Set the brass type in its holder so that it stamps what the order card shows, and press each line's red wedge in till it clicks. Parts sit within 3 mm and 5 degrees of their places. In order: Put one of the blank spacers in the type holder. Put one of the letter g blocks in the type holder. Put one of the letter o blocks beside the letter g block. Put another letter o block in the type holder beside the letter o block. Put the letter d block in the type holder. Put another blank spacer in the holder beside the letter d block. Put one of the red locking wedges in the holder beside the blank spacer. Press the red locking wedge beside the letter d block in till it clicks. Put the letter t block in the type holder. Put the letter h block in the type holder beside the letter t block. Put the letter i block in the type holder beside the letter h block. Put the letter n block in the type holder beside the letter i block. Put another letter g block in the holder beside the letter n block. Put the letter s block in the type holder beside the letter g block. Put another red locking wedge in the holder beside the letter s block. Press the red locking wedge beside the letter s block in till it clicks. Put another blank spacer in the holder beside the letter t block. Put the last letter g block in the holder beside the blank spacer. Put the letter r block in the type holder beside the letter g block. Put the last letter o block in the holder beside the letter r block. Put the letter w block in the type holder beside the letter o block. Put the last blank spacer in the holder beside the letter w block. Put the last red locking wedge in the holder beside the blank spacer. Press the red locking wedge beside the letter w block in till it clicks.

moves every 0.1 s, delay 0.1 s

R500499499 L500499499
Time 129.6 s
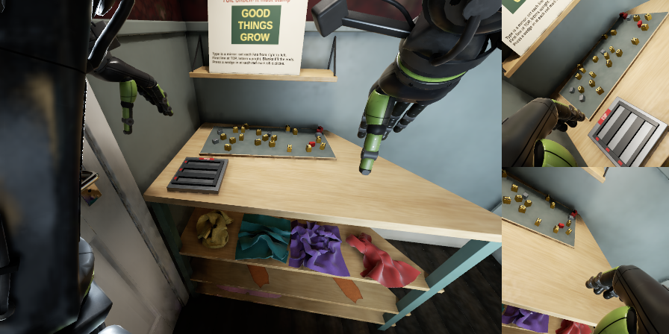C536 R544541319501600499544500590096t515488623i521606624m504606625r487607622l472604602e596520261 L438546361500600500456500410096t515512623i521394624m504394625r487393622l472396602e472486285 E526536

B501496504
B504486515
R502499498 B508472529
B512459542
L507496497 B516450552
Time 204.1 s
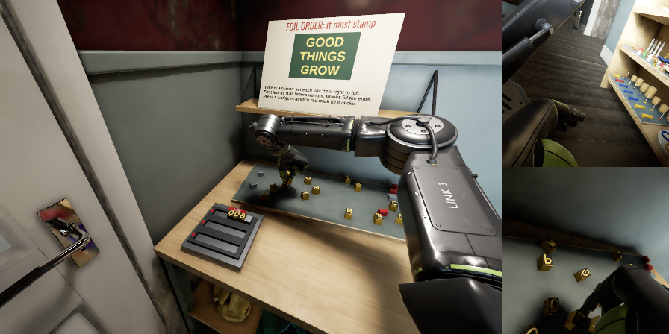C531 R529593386500600500588500547004t516534624i515561625m506545563r490543556l478542551e568536329 L420724168481556420404506527096t515512623i521394624m504394625r487393622l472396602e432635230 E474531

R500516484499512500500
R500514490500507500500
R500510495500504500500
hold
hold
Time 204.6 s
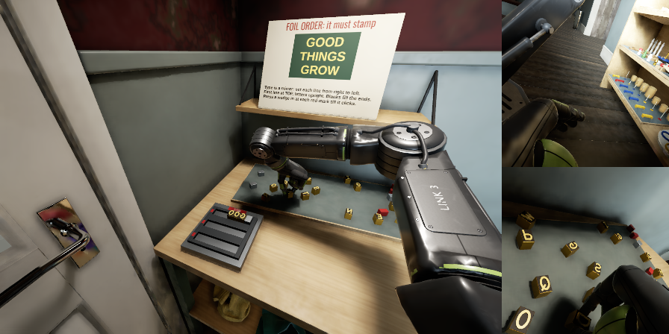C531 R530601380500600499595500531004t516534624i515561625m506545563r490543556l478542551e568539330 L420724168481556420404506527096t515512623i521394624m504394625r487393622l472396602e432635230 E474531

Rt501519493i503481493
hold
R500501499500498500500
R500505500500496500500
R500507500
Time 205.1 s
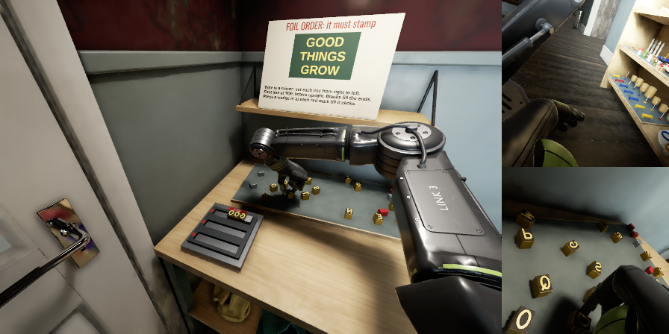C531 R530601380500600499594500533004t515534624i515561625m506545563r490543556l478542551e568540330 L420725168481556420404507527096t515512623i521394624m504394625r487393622l472396602e432635230 E474531

R500506499500498500500
R500503499
hold
hold
R500499499t501509497i502490497
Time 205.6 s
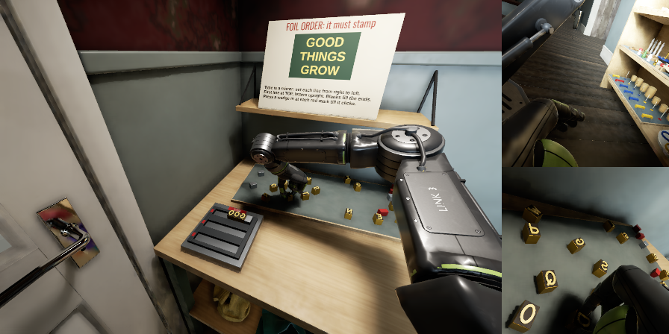C531 R530604380500600499593500536004t515534624i515561625m506545563r490543556l478542551e568541330 L420725169481557420404506527096t515512623i521394624m504394625r487393622l472396602e432635230 E474531

R500498499t499500500i500499500
R500497499t500498500i500502500
R499495500t500496500i499504500e499495499
R499488499t500490500i499510500m500500502r500499502l500499501e500492498
R500480499500498500500t500490500i500510500m500497504r500496504l501497503e502491497
R501477499500488500500t500493500i500506500m500500505r500499505l501498505e512491493
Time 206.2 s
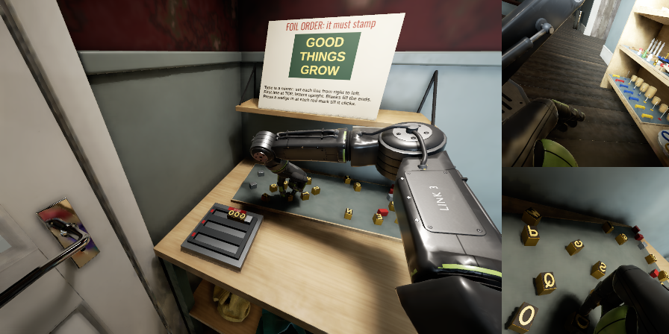C531 R529601380500600499593500536015t515526624i515568626m506545564r490543557l478541551e569538329 L420725168481557420404507527096t515512623i521394624m504394625r487393622l472396602e432635229 E474531

R501478499500477500500m500500506r500499503e520492490
R500483499500468500500m500500506r500501505l500500502e527495487
R499489499500463500500m500500506l500500502e530500486
R500494499500461500500m500500502e533505484
R500497499500460500500m500500502r500500502l500500502e534509483
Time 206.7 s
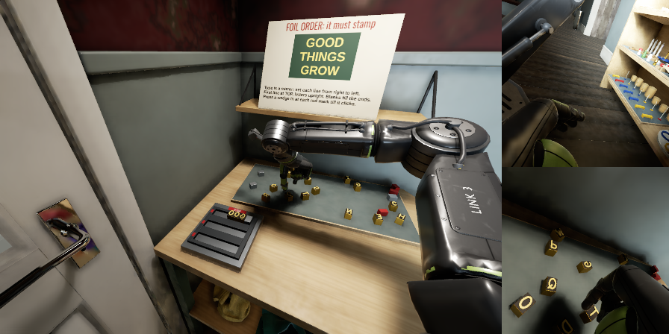C531 R529592380501600499563501578021t515521624i515572626m506543573r490541564l478539557e583537323 L420725168481556420404506527096t515512623i521394624m504394625r487393622l472396602e432635230 E474531

R500499499500460500500
R499500499500461501500l501500502
R499502499500465501500r500499501
R499504499500469500500
R499506500501474500500
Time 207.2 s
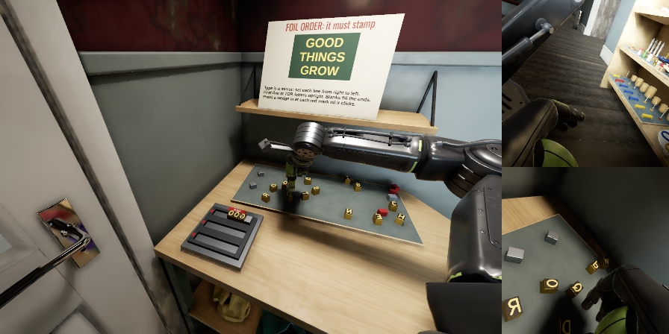C531 R529593379501600499498501600021t515521624i515572626m506543574r490541566l479539559e596544315 L420725169481557420404506527096t515512623i521394624m504394625r487393622l472396602e431635230 E474531

R499507500501479500500
R500508500500485500500
R500508499500490501500
R499506499500495501500
Re500497499
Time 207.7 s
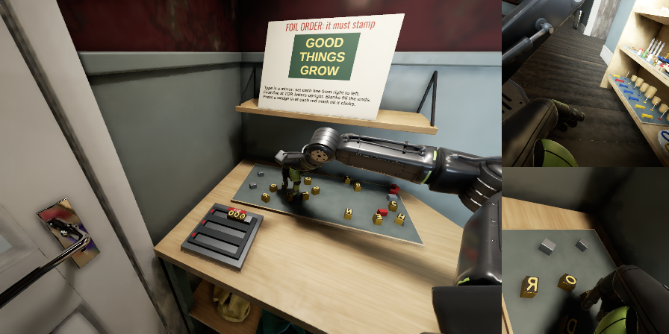C531 R529597379501600500468500595021t515521624i515572626m506543574r490540566l479539559e600548312 L420725168481556420404506527096t515512623i521394624m504394625r487393622l472396602e431635229 E474531

hold
hold
hold
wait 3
R498499500
hold
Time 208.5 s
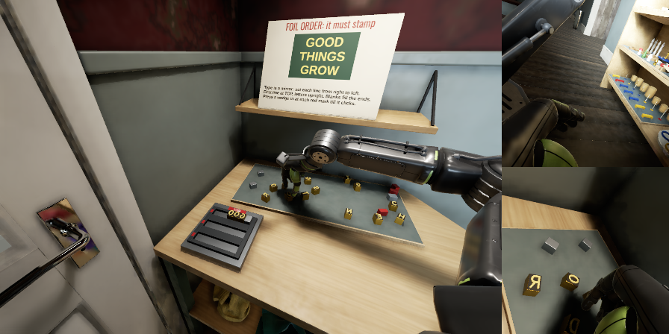C531 R529597379500600500468500595021t515521624i515572626m506543574r490540566l479539559e600547312 L420724169481557420404506527096t515512623i521394624m504394625r487393622l472396602e431635230 E474531

hold
hold
R499507500500499499500
R500514500
R500515500500499500500
R500510500
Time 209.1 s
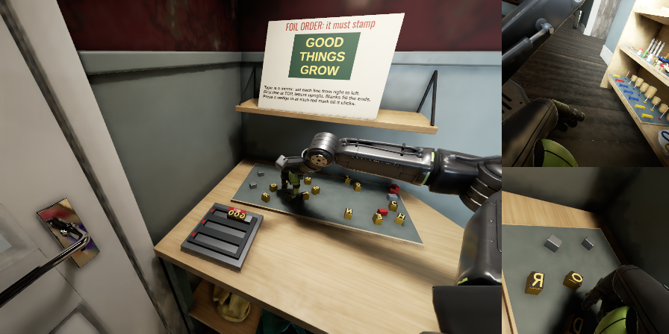C531 R529601380501600500467501594021t515521624i515572626m506543574r490540566l479539559e600548312 L420724169481557420404506527096t515512623i521394624m504394625r487393622l472396602e431635230 E474531

hold
hold
R499499499
hold
Rt500506500i500494500
Rt500510500
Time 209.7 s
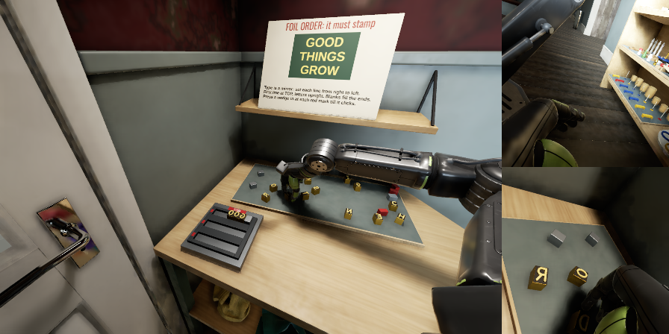C531 R529603380501600500467500594020t515522624i515571626m506543574r490540566l479539559e600548312 L420724169481557420404506527096t515512623i521394624m504394625r487393622l472396602e431635230 E474531

Rt500504500i500494500
Rt500504500i500494500
Ri500496499
Rt502516495i503483494m500500498r500500498l500500499
Rt503529489i505472488m500500497r500500497l500500497
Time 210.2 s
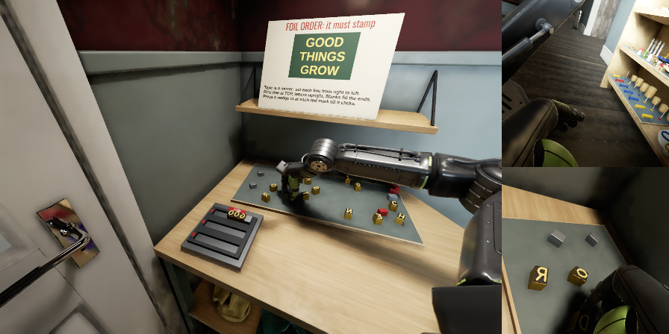C531 R529603380501600500467500594009t515529624i515564625m506543573r490540566l479539559e600548312 L420724169481557420404506527096t515512623i521394624m504394625r487393622l472396602e431635230 E474531

Rt503532487i505471487m500500497
Rt504532486i505470486m500500497r500500497l501500497
Rt504531487m500500497r500500497l501501498
Rt504530488i504471487m500500497l501501498
R499497500t504527489i505473489m500500497r500500497l500500498
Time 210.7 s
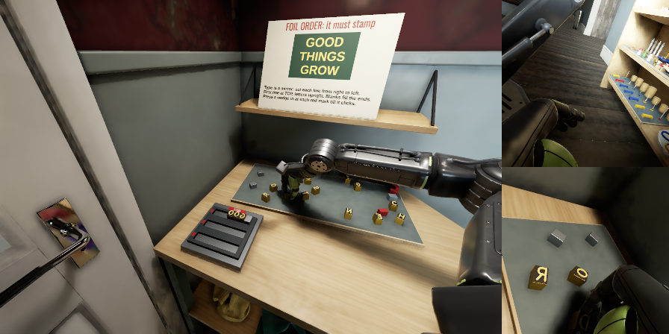C531 R529603380501600500467500594008t515531624i515563625m507543568r490540561l479540555e600548312 L420724169481556420404506527096t515512623i521394624m504394625r487393622l472396602e431635230 E474531

R499489499t503525490i504476490m500500497l500500498
R497481498t503523491i503478491m500500497r500501497l500500498
R487475494500504500500t503521493i504479493m500500497l500501498
R474474489500509500500t503520493i504480493m500501498
R463479486500514499500t503519493i504481493m500501498r499501498l500501499
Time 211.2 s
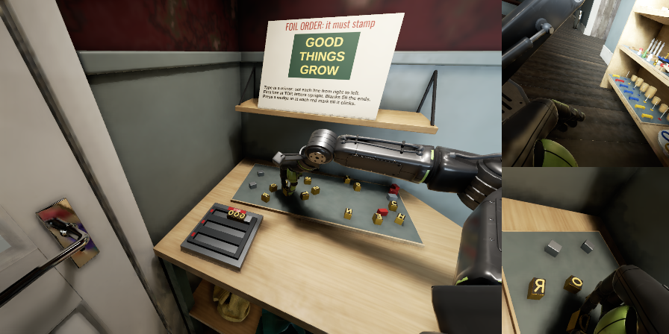C531 R524594377500600500473500596008t515531624i516564625m507544564r490541557l479541552e597545314 L420724169481557420404506527096t515512623i521394624m504394625r487393622l472396602e431635230 E474531

R457486484500516499500t502518494i502481493m500501499l500501499e465475521
R454492482500517500500i502480493m500501499r500501499e457474522
R454495480500518500500t503522492i503477491r500502499e453477521
R454498479500518500500t503523492e448482520
R455499479500518500500e445482516
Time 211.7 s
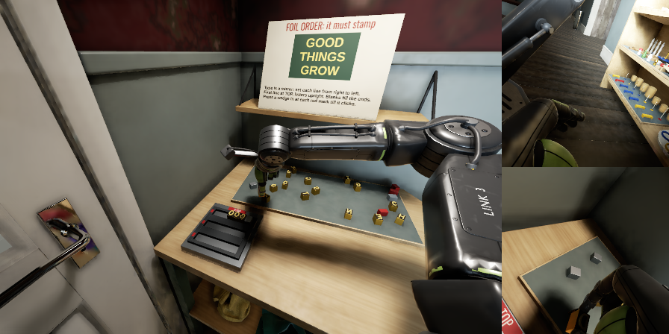C531 R500590368501600500504500600009t515531624i518564625m507545563r490543556l478542551e574533325 L420725168481556420404507527096t515512623i521394624m504394625r487393622l472396602e431635230 E474531

R457501480499518500500t503525491i501475490
R460503482500516500500t504526490i501473489
R465505485500513500500t505526490
R472506487500511500500t504525491i504475490
R481506491500508500500t503523492i503477491
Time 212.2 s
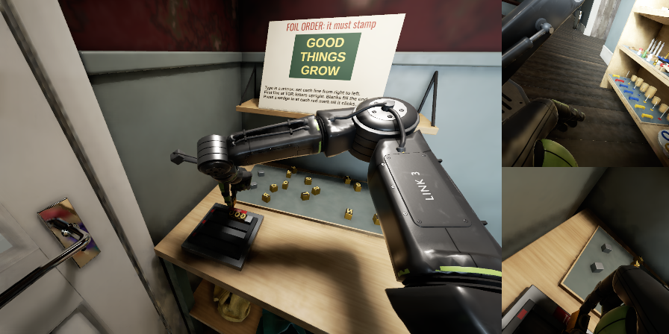C531 R481593359501600499532500595009t516531624i515563625m507545562r490543556l478542551e548529330 L421725169481557420404507527096t515512623i521394624m504394625r487393622l472396602e432635230 E474531

R488506494500505501500t502522492i504479492
R495503497t502520493i504481493
R499501498t501519494i503482494
R500499499500500500500t502518494
hold
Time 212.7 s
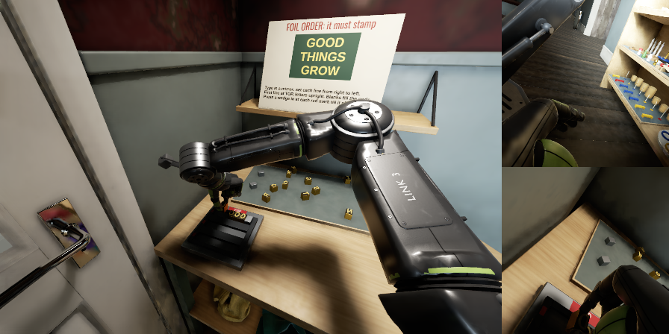C531 R477595358500600499536501593009t516530624i515564625m507545562r490543556l478542551e543530331 L421725169481557420404507527096t515512623i521394624m504394625r487393622l472396602e432635230 E474531

R501500500i503483494
R502505501500501500500t501518494i503482494
R502510501e498502501
R501511500t501519494i503480493
R501509500
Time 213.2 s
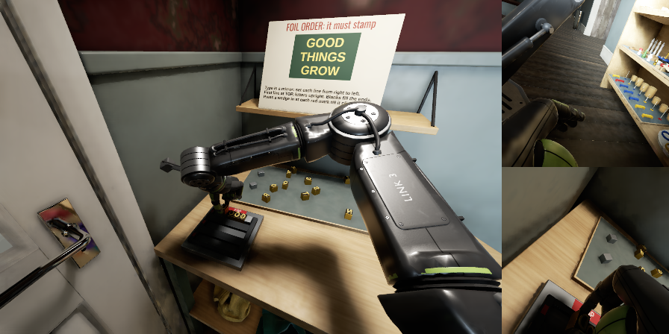C531 R477599358500600499537501593009t516531624i515564625m507545562r490543556l478542551e543531331 L421725168481557420404507527096t515512623i521394624m504394625r487393622l472396602e432635229 E474531

R502507500
R503506499
R503504498
R503501499i503482493
R502500499
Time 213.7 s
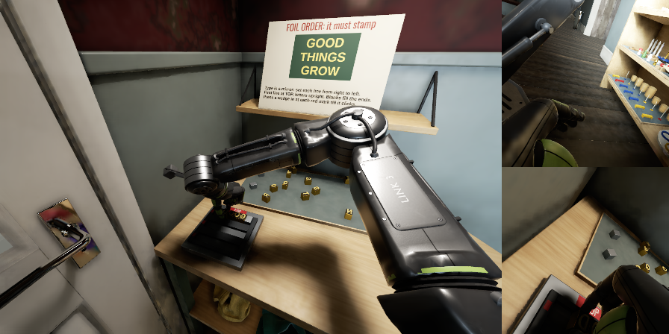C531 R478602358500600499537501593009t516530624i515563625m507545562r490543556l478542551e543533332 L421725168481557420404507527096t515512623i521394624m504394625r487393622l472396602e432635229 E474531

hold
Rt501521493i504481493
Rt501523492i504478492
Rt501524491i504477491
Rt502525490i503476490
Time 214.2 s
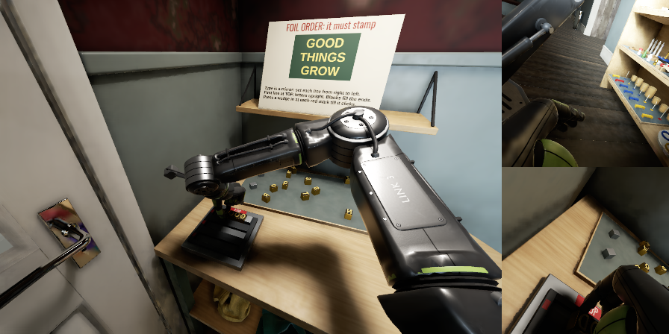C531 R479602358500600499537500593009t515530624i516563625m507545562r490543556l478542551e544533332 L421725169481557420404507527096t515512623i521394624m504394625r487393622l472396602e432635229 E474531

Rt501519494i502482494
Rt501506498i501494498
R500499500t500499500i501501500
R500498500t500497500i501503500
R500496500t500495500i500505500
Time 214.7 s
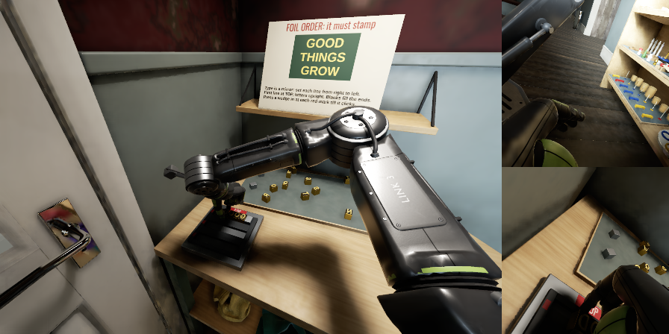C531 R478602358501600499537501593012t515528624i516565625m507545562r490543556l478542551e543533332 L421725169481557420404507527096t515512623i521394624m504394625r487393622l472396602e432635229 E474531

R501488500500501500500t500493500i500507500m500499505r500498504l500499504
R503480504500503501500i499505500m500498507l500499503
R510479517501510502500t500497500m500499508r500498507l501498506
R519483532503519504500m500500506r500499504l500499503e507496498
R526488546504527506500m500500505r500500504l500500503e506501500
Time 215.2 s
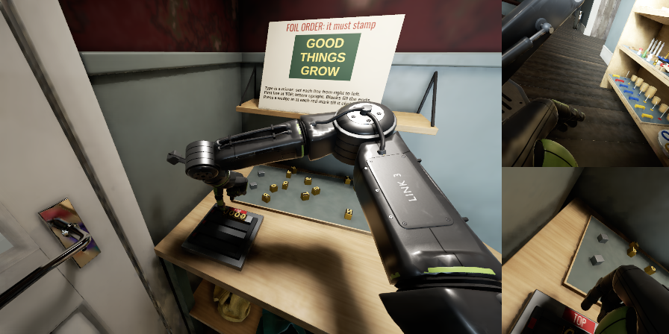C530 R482594366497600501550500586021t515522624i516572625m507543571r490541562l478540556e546530331 L421725169481557420404507527096t515512623i521394624m504394625r487393622l472396602e432635230 E474531

R529494553505531507500r500500502l500500502e502508503
R528501551506530506500r500500502e496510504
R525505545506527504500r500500502
R521508536506522503500l501500501
R517509528505517502500r500499501
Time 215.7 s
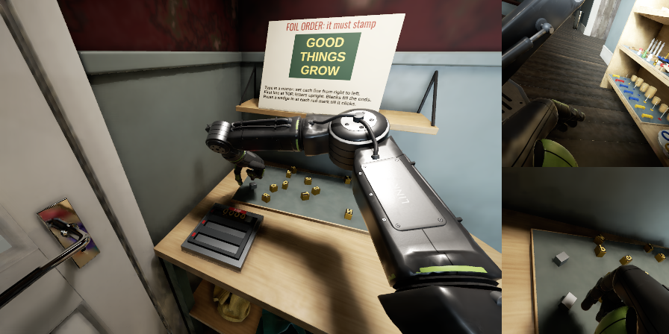C531 R496595391491599514586501550021t515522624i516572625m507543574r490541565l478539559e544536333 L421725168481557420404507527096t515512623i521394624m504394625r487393622l472396602e432635229 E474531

R511510518504512501500
R507510509502507501500
R503506503
R502501500501501500500
hold
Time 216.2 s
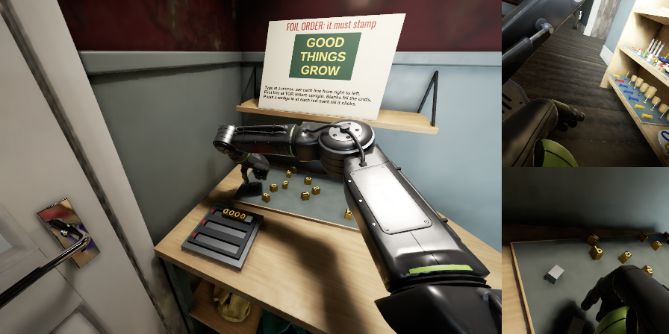C531 R500599397492598518592501539021t515522624i516572625m507543574r490540566l479540559e542540334 L421725168481556420404507527096t515512623i521394624m504394625r487393622l472396602e432635229 E474531

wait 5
R501498499
hold
hold
R500499499
R500503499
R500510499
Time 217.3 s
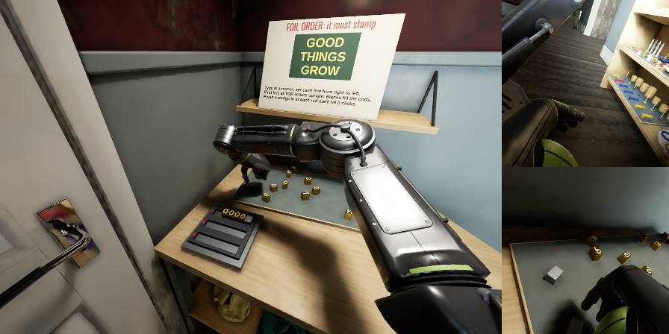C531 R500599397492598518592500539021t515522624i516572625m507543574r490540566l479540559e542540334 L421725168481557420404507527096t515512623i521394624m504394625r487393622l472396602e432635230 E474531

R500513499
R500511499
R499506499500501500500
R500502499
hold
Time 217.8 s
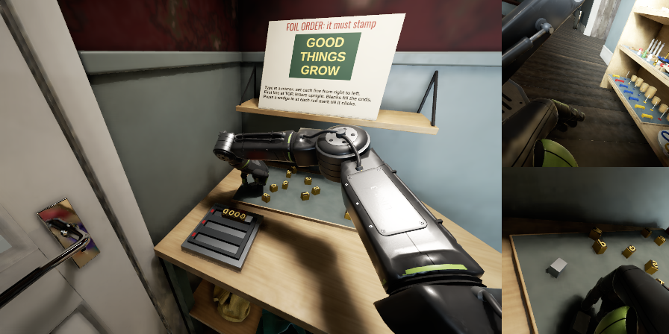C531 R500604397492598518592500539021t515522624i516572625m507543574r490540566l479540559e541543334 L421725168481556420404507527096t515512623i521394624m504394625r487393622l472396602e432635229 E474531

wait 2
Rt500510500i500490500
Rt500508499i500493499m500500499
Rt500503500i500498500m499500500
Rt500499500i499500500
Rt501513496i502486496m500500499r500501499l500500499
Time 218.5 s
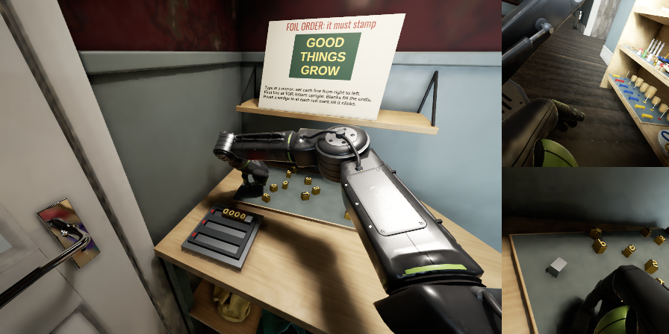C531 R500604397492598518592500539012t515528624i516566625m506543574r490540566l479540559e542543334 L421725168481556420404507527096t515512623i521394624m504394625r487393622l472396602e432635229 E474531

Rt503527490i504472489m500500497r500500497l500500497
Rt504534485i506467484
Rm500500497r500500497
Ri506468485m500500497r500500497l501501498
Rm500500497l501501498
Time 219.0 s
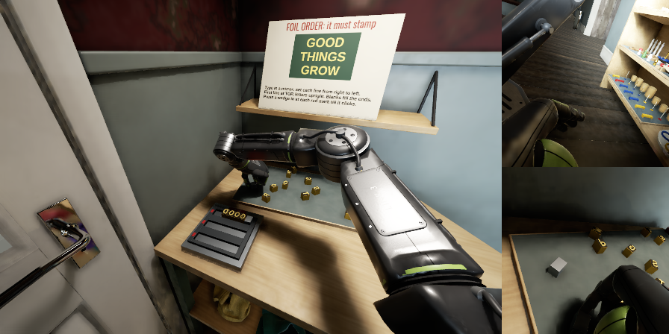C531 R500604397492598518592500539007t516531623i516563624m506543570r490540562l479540556e542543334 L421725168481556420404507527096t515512623i521394624m504394625r487393622l472396602e432635229 E474531

Rm500500497r500500497l500501498
hold
Rt503531487i505469485m500500497r500501497l500500498
R500494499t503529488i505470486m500500497l500501498
R500486499i504471487r500501498
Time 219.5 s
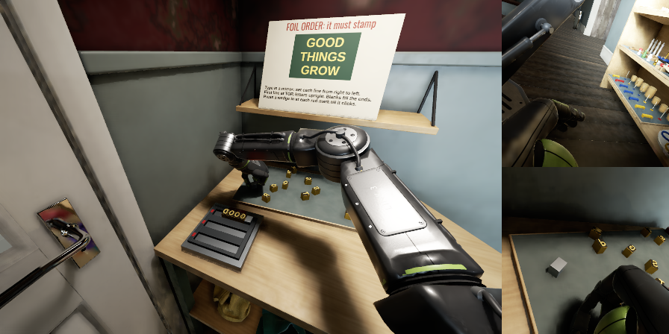C531 R500604397492598518592500539008t515531623i516563625m506543565r490541558l479541553e542542334 L421725168481556420404507527096t515512623i521394624m504394625r487393622l472396602e432635229 E474531

R498477495500497500500t504528489m500501498l500501498e503486497
R493472488500493500500t503527490i504472488r499501499e506481495
R486474480500488500500m500501499e509482495
R481482473500484500500t504528489m500501499r500501499e510486496
R479489470500481500500e510488496
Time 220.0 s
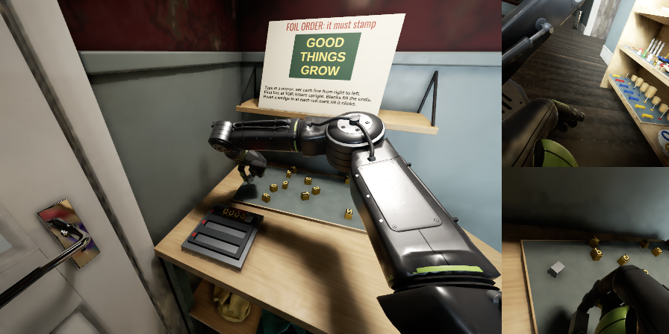C531 R494592389489598517585500553008t514530623i519563625m506545563r490542556l478542551e545534332 L421725168481556420404507527096t515512623i521394624m504394625r487393622l472396602e432635229 E474531

R479493469500480500500t506527489i502474488r500502499e509490496
R478494469500481500500
R478496469500481500500t506526490i503475489
R479500469499480500500t504525490i505476490
R479503468499480500500t503525491i504477491
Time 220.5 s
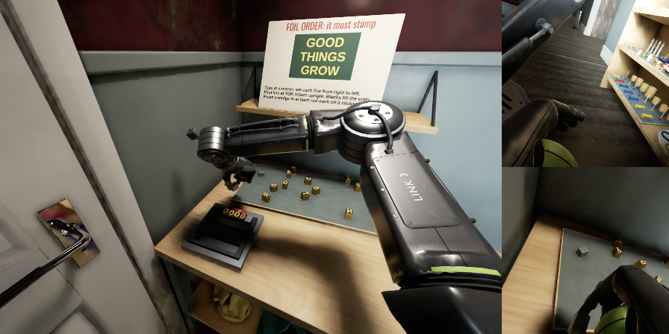C531 R482590373484598512560500580009t517530624i519563625m506545562r490543556l478542551e549531331 L421725169481557420404507527096t515512623i521394624m504394625r487393622l472396602e432635230 E474531

R480506470500482501500
R483507475500485501500t506531487i497470485e498499500
R487508482499489500500t507531486e497499500
R492508488499493500500t504529488i505472488
R496507493500496500500t503527489i505474489
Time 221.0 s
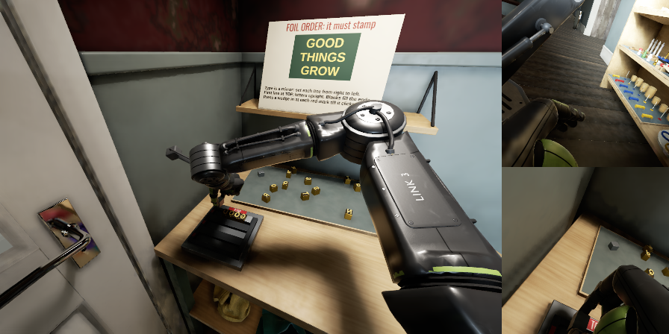C531 R474595361482598507538500592008t518531624i515563625m506545562r490543556l478542551e548531331 L421725168481557420404507527096t515512623i521394624m504394625r487393622l472396602e432635230 E474531

Rt501525490i504475489
Rt501524491i504476490
hold
Rt506530487i495470484
Rt509531486i501468484
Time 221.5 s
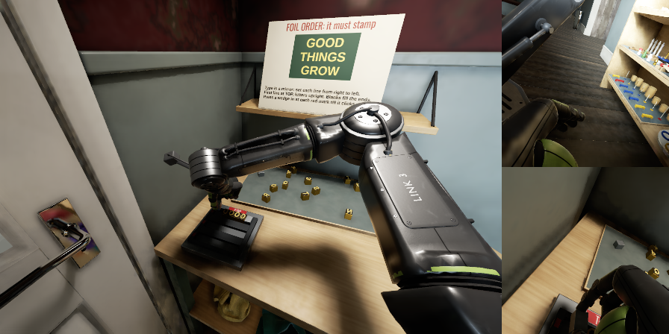C531 R473596360481598507537500593008t514531623i518563625m506545562r490543556l478542551e548531331 L421725169481557420404507527096t515512623i521394624m504394625r487393622l472396602e432635230 E474531

Rt508530487i503470486
R501499501t506529488i504472487
Rt502527489i504474488
Rt500526490i504475489
Rt500525490
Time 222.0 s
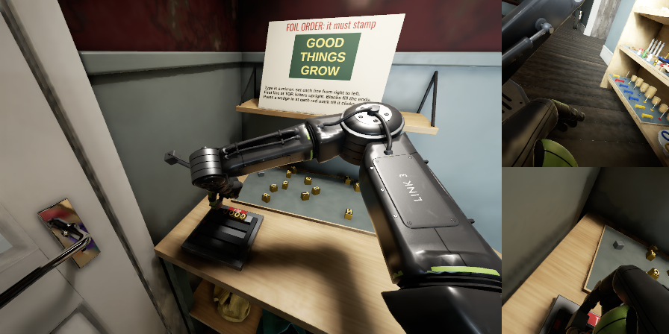C531 R473596360481598507537500593009t519530624i517563625m506545562r490543556l478542551e548531331 L421725169481557420404507527096t515512623i521394624m504394625r487393622l472396602e432635230 E474531

hold
R501500499i504476490
R502506498500498500500t500524491
R503512497500497500500
R502512497500497500500t499524491
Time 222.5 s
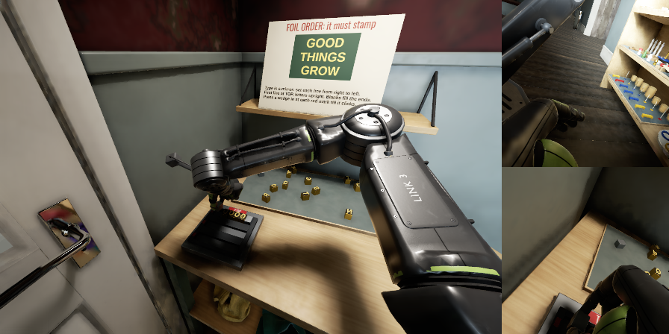C531 R474598360481598507535500594009t519530624i515563625m506545562r490543556l478542551e549533332 L421725169481557420404507527096t515512623i521394624m504394625r487393622l472396602e432635230 E474531

R501509498i504477491
R501506498
R502504499
R503502498
R503502498t500523492
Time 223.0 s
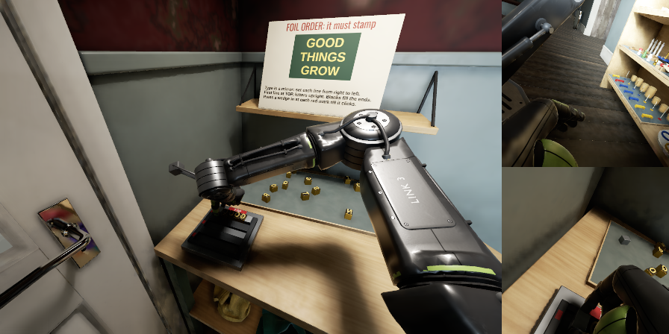C531 R475602359481598507533500594008t517531623i515563625m506545562r490543556l478542551e550534332 L421725169481557420404507527096t515512623i521394624m504394625r487393622l472396602e432635230 E474531

R502501498i505475490
hold
R501499499
Rt500532485i495468483
Rt500534484
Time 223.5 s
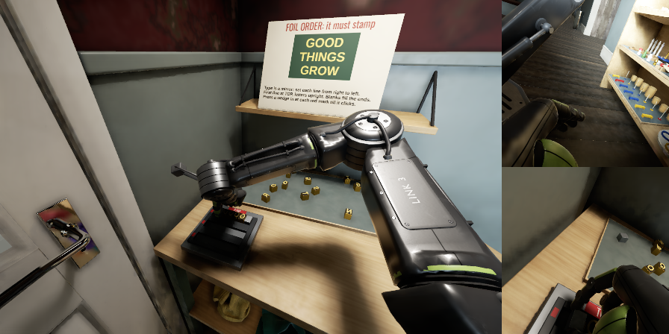C531 R475602359481598506534501594009t519530624i527562625m506545562r490543556l478542551e550535332 L420725168481557420404506527096t515512623i521394624m504394625r487393622l472396602e431635229 E474531

Rt501534484i495467482
R502499498500500500500t505532485i502467483
R503499498t505522492i502477491
Rt502508498i501492498
R502498498t500499500i501501500
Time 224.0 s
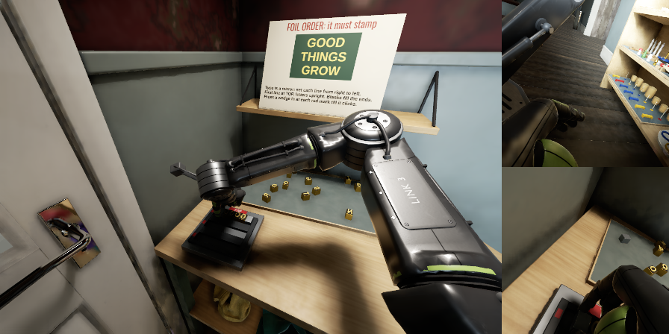C531 R475602359481598506534500594009t516531624i520564625m506545562r490543556l478542551e550535332 L421725168481557420404507527096t515512623i521394624m504394625r487393622l472396602e432635229 E474531

R501497498t499497500i499503500
R501495499t499495500i500504500
R502487499t499492500i498507500m500499505r500498504l500498504
R504480500500501500500i497506500m500498507r500499503l500499503e505490496
R519480500501505501500t500496501i497502500m500499508r500498507l501498506e516488494
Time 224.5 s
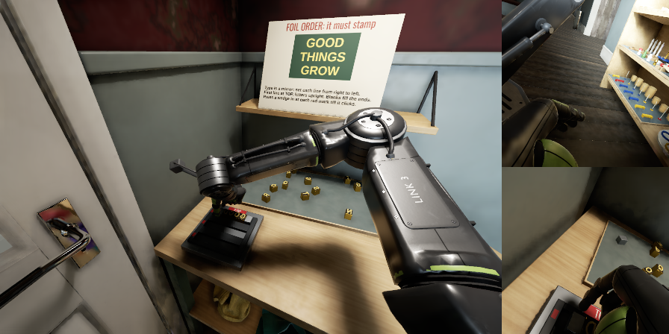C531 R476597359481598506534501594020t515523624i517572626m506544567r490542559l478540553e551532331 L421725168481556420404507527096t515512623i521394624m504394625r487393622l472396602e432635230 E474531

R536485500501510501500i498500500m500500506r500499504l500499503e529492493
R551490500501515502500m500500505r500500504l500500503e539498492
R559494500501517502500m500500502r500500502l500500502e545502489
R563496500501518502500m500500502r500500502e548506486
R565498500501519502500e549509483
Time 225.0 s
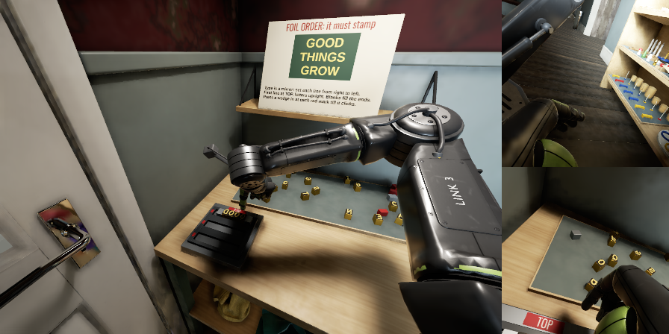C531 R502592359480597514557500582021t515521625i515572626m506543573r490541564l478540558e572531326 L420725169481556420404506527096t515512623i521394624m504394625r487393622l472396602e432635230 E474531

R565499501501519501500r500500502l501500501
R564499501501519501500r500499501
R563499501502519501500r500499501l500500501
R563499501502519501500
R564499501502519501500
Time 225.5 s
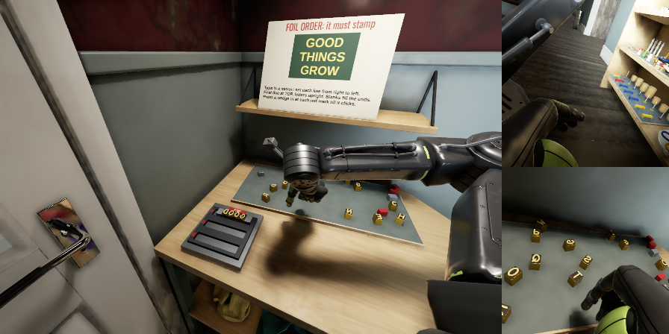C531 R537592360483596523582501557021t515521625i515572626m506543574r490540566l478539559e597542313 L420725169481557420404506527096t515512623i521394624m504394625r487393622l472396602e431635230 E474531

R565499501502519500500
R563500501502519500500
R561500501503519500500
R560501501503519500500
R558502501502518500500
